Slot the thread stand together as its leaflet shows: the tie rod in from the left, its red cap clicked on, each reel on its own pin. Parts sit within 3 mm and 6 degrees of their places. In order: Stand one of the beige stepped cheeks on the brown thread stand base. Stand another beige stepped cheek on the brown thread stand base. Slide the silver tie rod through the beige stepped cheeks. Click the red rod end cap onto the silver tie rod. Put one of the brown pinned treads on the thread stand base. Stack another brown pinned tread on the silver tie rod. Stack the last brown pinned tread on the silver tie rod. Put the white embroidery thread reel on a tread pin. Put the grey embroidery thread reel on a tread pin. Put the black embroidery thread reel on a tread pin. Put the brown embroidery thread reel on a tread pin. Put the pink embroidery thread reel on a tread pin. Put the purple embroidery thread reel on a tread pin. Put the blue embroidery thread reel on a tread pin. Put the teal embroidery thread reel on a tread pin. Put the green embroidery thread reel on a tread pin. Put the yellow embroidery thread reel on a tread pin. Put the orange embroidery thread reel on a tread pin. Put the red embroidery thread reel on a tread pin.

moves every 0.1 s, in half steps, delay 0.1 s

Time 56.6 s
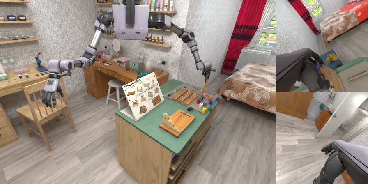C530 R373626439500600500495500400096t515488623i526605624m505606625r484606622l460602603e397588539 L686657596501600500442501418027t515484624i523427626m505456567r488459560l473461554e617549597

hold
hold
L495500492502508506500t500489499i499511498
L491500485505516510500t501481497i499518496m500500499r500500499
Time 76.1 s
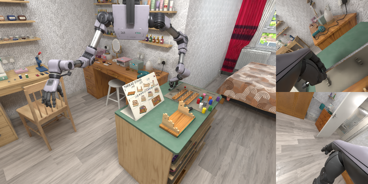C530 R373626439500600500495500400096t515488623i526605624m505606625r484606622l460602603e397588539 L594670575500600501574500433002t515463624i521446626m505445625r488457556l472460551e607560606

L492502474
L485504451498500498500
L477504429498500496500
L472504418498500494500
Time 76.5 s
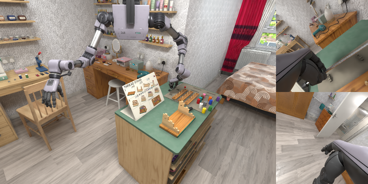C530 R373626439500600500495500400096t515488623i526605624m505606625r484606622l460602603e397588540 L592671570500600499574499433002t515463624i521446626m505445625r488457555l472460551e606563605

L472504414498500494500
L472502416498500494500
L472500414496500494500
L472498416496500494500
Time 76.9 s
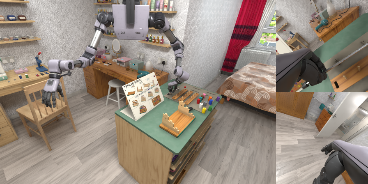C530 R373626439500600500495500400096t515488623i526605624m505606625r484606622l460602603e397588540 L587671551504600497574495433002t515463624i521446626m505445625r488457555l472460551e597576599

L470498416498500494500
L470496416498500494500
L470496416498500494500
L473494420498500494500
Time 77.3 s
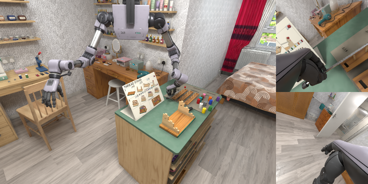C530 R373626439500600500495500400096t515488623i526605624m505606625r484606622l460602603e397588540 L580671533508600495573491433002t515463624i521446626m505445625r488457555l472460551e586588588

L476494437498500496500
L483496457
L493498478498500498500
hold
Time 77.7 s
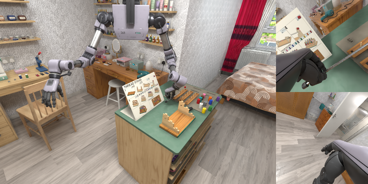C530 R373626439500600500495500400096t515488623i526605624m505606625r484606622l460602603e397588540 L575670519511599494573488433002t515463624i521446626m505445625r488457555l472460551e577595578

hold
hold
B501500500
B505495501
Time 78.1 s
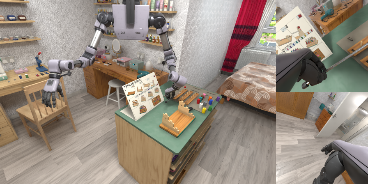C530 R373626439500600500495500400096t515488623i526605624m505606625r484606622l460602603e397588539 L575670518511599493573487433002t515463624i521446626m505445625r488457555l472460551e576596577

B513488503
Lt503484494 B521480504
B528473506
B534467507
